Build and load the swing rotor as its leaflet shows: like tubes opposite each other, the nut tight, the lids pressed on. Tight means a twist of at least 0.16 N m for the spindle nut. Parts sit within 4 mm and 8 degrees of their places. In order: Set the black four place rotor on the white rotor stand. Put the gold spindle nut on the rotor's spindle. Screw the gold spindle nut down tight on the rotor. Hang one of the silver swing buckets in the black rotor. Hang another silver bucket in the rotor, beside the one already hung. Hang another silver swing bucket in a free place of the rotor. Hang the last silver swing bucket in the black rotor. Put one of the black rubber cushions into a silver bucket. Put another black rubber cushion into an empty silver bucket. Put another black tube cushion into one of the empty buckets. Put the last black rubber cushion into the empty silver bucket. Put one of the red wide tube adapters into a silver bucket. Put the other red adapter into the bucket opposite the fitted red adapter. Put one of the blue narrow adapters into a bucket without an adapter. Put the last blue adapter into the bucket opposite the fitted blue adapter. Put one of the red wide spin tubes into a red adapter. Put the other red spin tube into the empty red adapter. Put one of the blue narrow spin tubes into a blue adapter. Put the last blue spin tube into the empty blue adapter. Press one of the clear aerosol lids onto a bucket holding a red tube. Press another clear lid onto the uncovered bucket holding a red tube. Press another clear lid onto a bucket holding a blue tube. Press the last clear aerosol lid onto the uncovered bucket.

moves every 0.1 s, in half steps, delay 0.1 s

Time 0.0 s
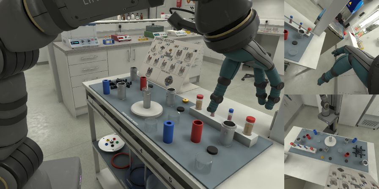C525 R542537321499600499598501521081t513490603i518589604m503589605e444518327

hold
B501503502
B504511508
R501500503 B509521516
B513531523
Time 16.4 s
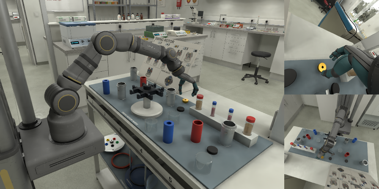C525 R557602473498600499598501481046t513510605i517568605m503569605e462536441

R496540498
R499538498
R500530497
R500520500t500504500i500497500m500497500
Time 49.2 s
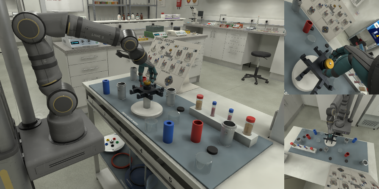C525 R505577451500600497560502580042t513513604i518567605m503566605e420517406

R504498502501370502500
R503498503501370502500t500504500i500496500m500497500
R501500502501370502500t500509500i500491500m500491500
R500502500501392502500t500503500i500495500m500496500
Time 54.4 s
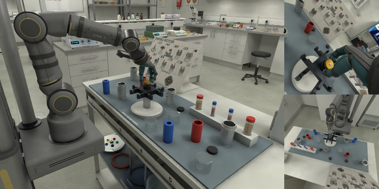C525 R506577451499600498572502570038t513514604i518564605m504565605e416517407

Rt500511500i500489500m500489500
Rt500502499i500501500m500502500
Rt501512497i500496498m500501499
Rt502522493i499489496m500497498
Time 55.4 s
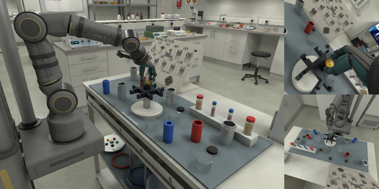C525 R505577451499600498572502569024t513520604i517557605m503557605e416517407

R504498499500514500500
R504498499500520500500
R504498499500526500500
R504500499500526500500
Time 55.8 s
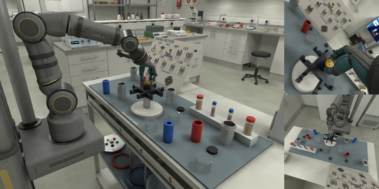C525 R505577451499600498579502561024t511520604i517557605m503558605e414517407

R504500499500526500500
R506500498500524500500
R506498498500518500500
R506498498499512498500
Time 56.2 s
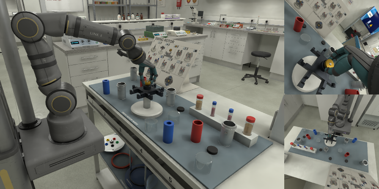C525 R505577451499600498587502549024t509521604i518556605m503558605e412517408

R505500496500508500500
R505500496500506500500t508526491m501492497
R505500496500506500500
R505500496500506500500
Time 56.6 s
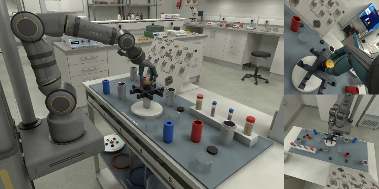C525 R506577451499600498589502546024t509521604i518556605m504558605e411518409

R505500496500508500500t509527491i499485495
R505500496500508500500
R505500496500508500500
R505500496500506500500t510527490m500491497
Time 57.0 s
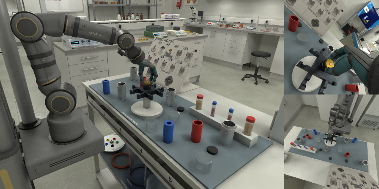C525 R506577451499600498590502543024t509521604i519556605m504558605e411518409

R505500496500506500500
R505500496498508501500
R505500496498508501500
R502500499500500500500
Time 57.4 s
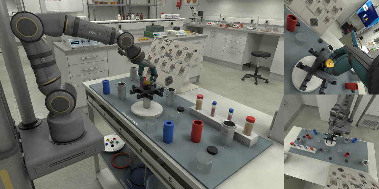C525 R506577451498600498592502540024t511521604i519556605m504558605e411518409

hold
hold
R504500499500500500500
Rt509526491
R504500499500496500500t507521493i498488496m500493497
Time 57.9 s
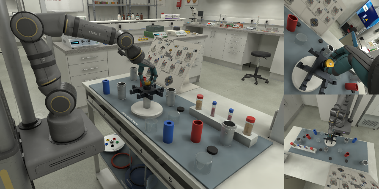C525 R506577451499600498591502542024t511521604i519556605m503558605e411518409

R504500499500466500500t503508498i499495499m500497499
R504500499500434500500t499500500i500501500m500501500
R504500499500438500500t499499500m500502500
R503500500500466500500t498499500i501502500m500502500
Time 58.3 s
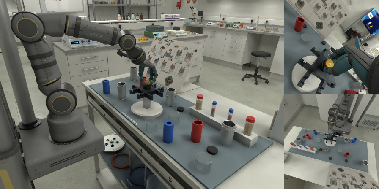C525 R506577451499600498577502563027t514519605i518558605m503558605e415517406

Rt498499499i500502500m500503500
Rt498496499i500505500m500505500
Rt499494499i500506500m500506500
Ri499505500m500504500
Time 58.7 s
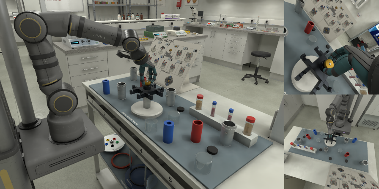C525 R506577451500600498572502570034t512516604i519561605m503563605e416517406

Rt500498500
Rt501500501
R501502502
hold
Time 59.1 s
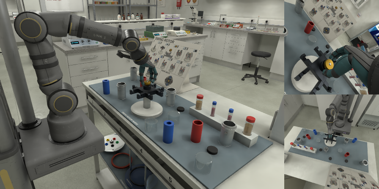C525 R506577451500600498572502570040t512512604i518565605m503566605e416517406

hold
hold
R503498497t500505500i500495500m500495500
Rt500511500i500490500m500490500
R503498497t500512500i500488500m500488500
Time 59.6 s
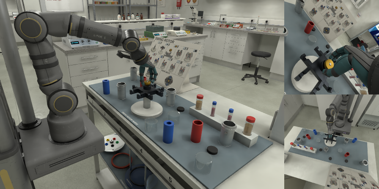C525 R506577451500600498572502570032t513516605i518561605m503561605e416517406

Rt500507500i500494500m500495500
R503500500500502500500t501508498i500498499m501502499
R503500500500504500500t502519494i499491497m501499498
R503500500500512500500t503529489i499484494m501494497
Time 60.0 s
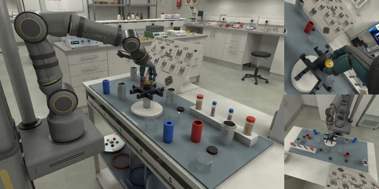C525 R506577451500600498572502569026t513519605i518558605m504558605e416517406

R503500500500520500500
R506500501500526500500t502529489i500481493m500490497
R506498501500528500500
R506498501500526500500t503529489
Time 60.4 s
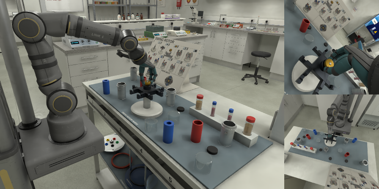C525 R506577451499600498581502558024t512520604i519556605m504557604e414517407

R504498499502524499500i498483494
R504498499502520499500
R504498499500518500500
R504500499500518500500t507530488
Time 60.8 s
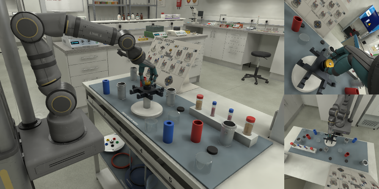C525 R506577451499600498588502547023t509520604i519556605m503557605e412518408

R504498499500518500500
R504498499500518500500
R506498498500516500500t510529489
R506500498500514500500
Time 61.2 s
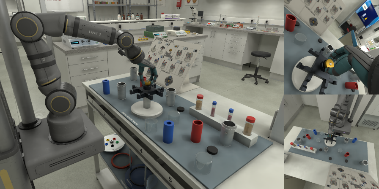C525 R506577451499600498593502537023t508521604i519555605m503557605e411518409

R506500498500510500500
R505498496500508500500t511530488
R506498498500506500500
R504500499500498500500
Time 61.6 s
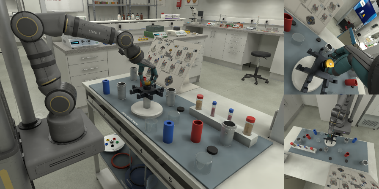C525 R506577451499600498594502533023t509521604i519555605m503557605e410518410

Rt512530488i497483494
hold
hold
hold
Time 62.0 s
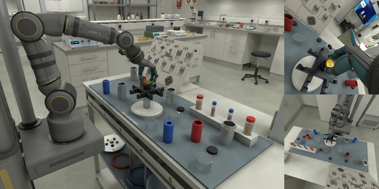C525 R506577451499600498594502535024t512520605i518556605m503557605e411518410

R503500497500492500500t505516496i499491498m500495499
R503498497500484500500t499500500i501500500m501500500
Rt499499500i500501500m500501500
R504496499t499499500i500501500m500502500
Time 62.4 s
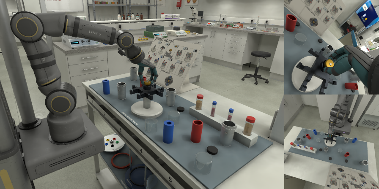C525 R506577451499600498591502542027t512518605i519557605m503558605e411518409

R503480500500508500500t499499500i500502500m500502500
R507462502500518500500t499501500i500500499m500501500
R527456511500524500500t500494499i500506500m500505500
R551466525501524502500t501490499i500512500m500511500
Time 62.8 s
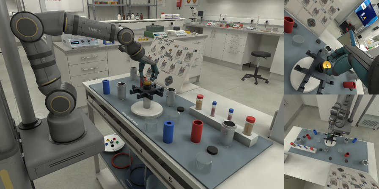C525 R507572452499600498594502534030t512517605i518559605m503561605e411518410

R578488540501524502500t501486500i500517501m500516500
R594506547500526500500i499512500m500511500
R598522549502526499500
R592532547502526499500
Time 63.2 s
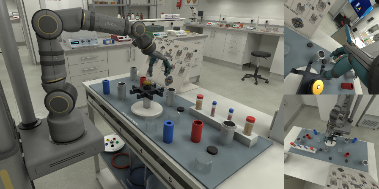C525 R523571460497600498598503518059t512504605i518575605m503575605e429516416

R577542538500526497500
R561546531500526497500
R540546521500522497500
R523542512500518497500t500501500
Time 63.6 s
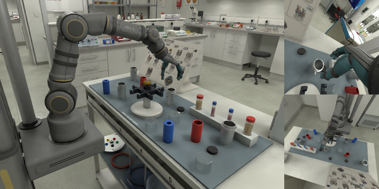C525 R535579466498600499600502501060t512503605i517575605m503575605e444519420

R508528504500512497500
R501514502
hold
hold
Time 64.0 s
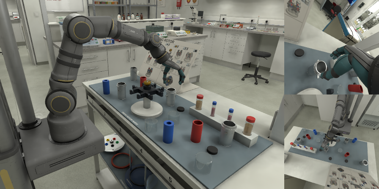C525 R536583466499600499600501496059t512504605i517575605m503575605e445520421

hold
R500518500501498502500
R498536501
R498546501500498500500
R498542501500498500500
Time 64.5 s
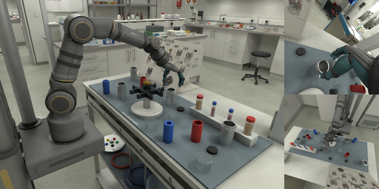C525 R536588467499600500600501497059t512504605i517575605m503575605e446520422

R500532500
R502522499t500501500i500497500m500497500
R502512499t500507500i500491500m500492500
R502508499t500510500i500487500m500488500
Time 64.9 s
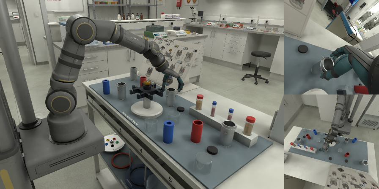C525 R536593467498600500600502498054t512505605i517572605m503572605e448521422

Rt500510500i500488500m500488500
Rt500501500i500495500
Rt501506499m501501499
Ri500499499
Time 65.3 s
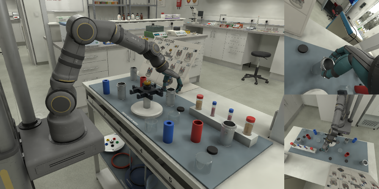C525 R536593467499600500600501498044t513508605i518565606m503564606e448521422

Rt501509499i500497499m500500499
Ri500494500m500497500
R500500500
R500498500
R500498500
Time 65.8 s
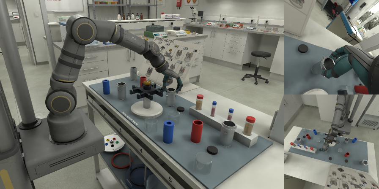C525 R536593467498600500600502498042t513511604i518565606m503565605e447521422

R500494500
R500478500
R500456500t499508500i500494499m500496500
R502426499t499509499i500493498m500496499
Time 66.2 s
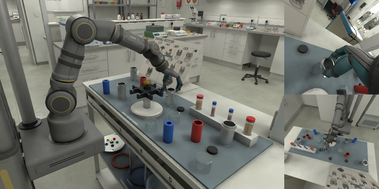C525 R536591467498600500600502497039t513512604i518563606m503564605e446521422

R499404496t500510499i500492498m500495499
R493388488t501512499m500495499
R482384478500502500500t501513498i499492499m500495499
R468394457t501514498m500494499
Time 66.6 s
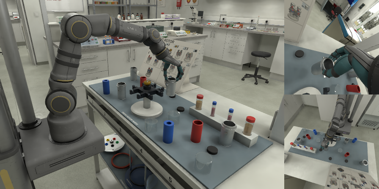C525 R535573465499600500600501497038t512512605i518562605m503563605e441519420

R453412435t501515497i499491498
R439442418t501516497i500490498
R432468409
R435490413t502518497i500488498m501492498
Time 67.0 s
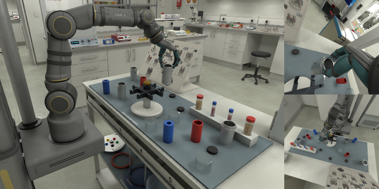C525 R526558453499600500600501497037t512513604i518562605m503563606e426516415

R444504424498502501500
R461520444t502520496i499487497
R474530464
R489524483498500501500t502522495i499486496m500491497
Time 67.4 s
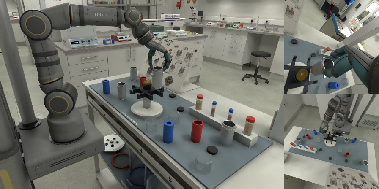C525 R516560440499600500600501496037t513513604i518562606m504563606e414517412

hold
R502502499
hold
hold
R504504499496502498500
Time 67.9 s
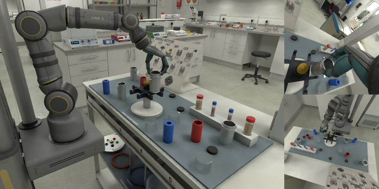C525 R514562439499600499600501496036t513513604i518561605m503563606e413517412

R506510501493502498500
R506518501
R503526500497500500500
R502538499
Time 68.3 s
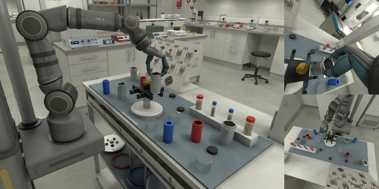C525 R515564439500600496600500495036t513513604i518561605m503563606e413517412

R500546500
R500552500
R502550499
R502544499
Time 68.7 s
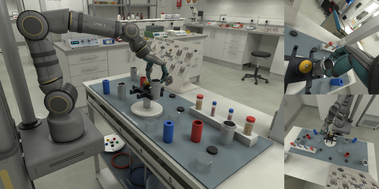C525 R515573439500600496600500495036t513513604i518561605m503563606e414517413

R503534500
R503524500
R502516499t502517497i499489498m500493498
R502510499t501506499i500496499m500498499
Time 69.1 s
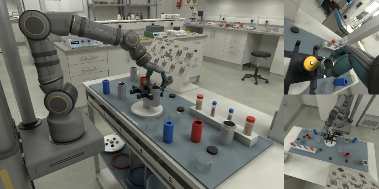C525 R515579439500600496600500495036t513513604i518561605m503563606e415517413

R500508500t500499500i500501500m500501500
Rt500499500i500501500m500502500
Rt500498500i500502500m500503500
Rt500498500i500502500m500503500
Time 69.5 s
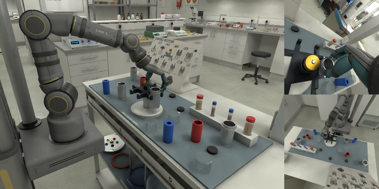C525 R515581439500600496600500495041t513511604i519564605m503565606e415517413

Rt500495500i500507500m500506500
Rt500492500i499511500m500509500
R503500500i499509500
Rt500497500
Ri500501500
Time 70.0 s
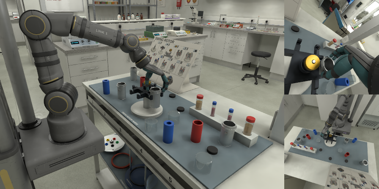C525 R515581439500600496600500495058t513504604i518574605m503574606e415517413

R500484500t500501500
R498464501t499500500i500501500
R484448518500494500500t500499500
R467446539500488500500
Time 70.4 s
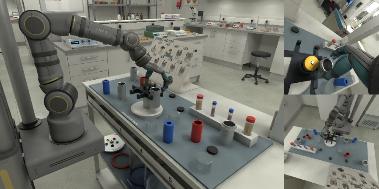C525 R515577439500600496600500495058t513504604i518575605m503575606e414517412

R445460562503484500500
R430480579503484500500
R421498589501484502500
R419508591501484502500
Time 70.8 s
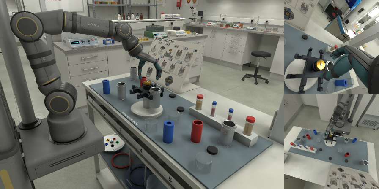C525 R504570451501600497600499505059t513503604i518575605m503575606e406519411

R421512589501484502500e473508498
R421514589503482503500
R422516588503482503500
R424520584503482503500
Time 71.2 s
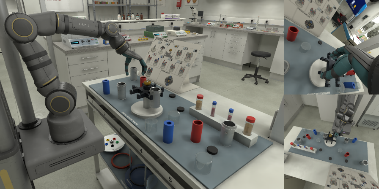C525 R488573469500600497599500516059t513503604i518575605m503575606e402520410

R432528575501484502500
R442536562501484502500
R459540545503484503500
R476540527503486503500
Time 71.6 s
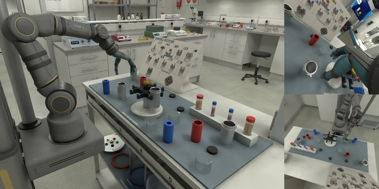C525 R475578482500600498596500526059t513503604i518575605m503575606e403520411

R490532513
hold
R502504499502498499500
hold
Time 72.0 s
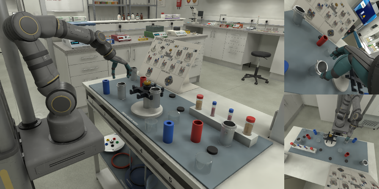C525 R473583485499600498595501531059t513503604i518575605m503575606e404519411

hold
hold
hold
R503518500500500503500
R504536502
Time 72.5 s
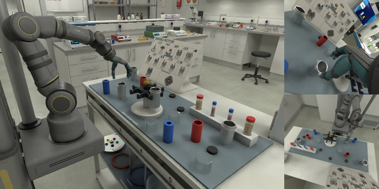C525 R473583485500600499595500532059t513503604i518575605m503575606e404519411

R506544501
R504542499
R502532499
R502522499t500503500i500498500m501497500
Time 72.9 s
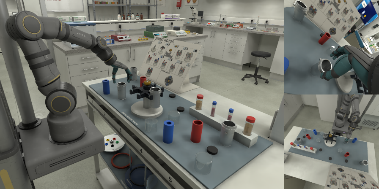C525 R473591485499600499595502532059t513503604i518575605m503575606e406519413

R502512499t500509500i500492500m501492500
R502506499t500512500i500489500m500488500
Rt500512500i500489500m500488500
Rt500499500i500492500m500495500
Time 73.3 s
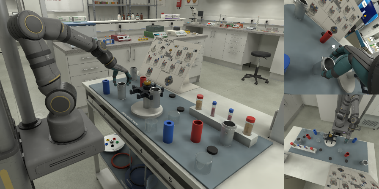C525 R473593485499600499595502532044t513510605i518567606m503566606e406519414

Rt500506500i500498500m500499499
Rt500507499
Rt501511499i500498499m500498499
Rt501509499
